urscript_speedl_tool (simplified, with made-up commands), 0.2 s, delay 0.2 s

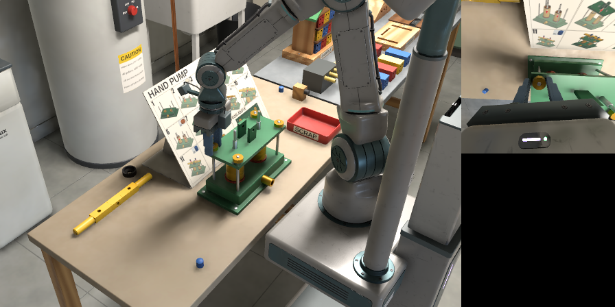R -46 804 1064, -1 100 0, 47 0 88, 34. Base. Camera 965, 0 61 79, 100 0 0

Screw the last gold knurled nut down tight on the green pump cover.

speedl(in_tool([0.002, -0.002, 0.000, 0.02, -0.04, -2.05]), a=5)
rq_move(176)
set_base([0.000, 0.000, 0.00])
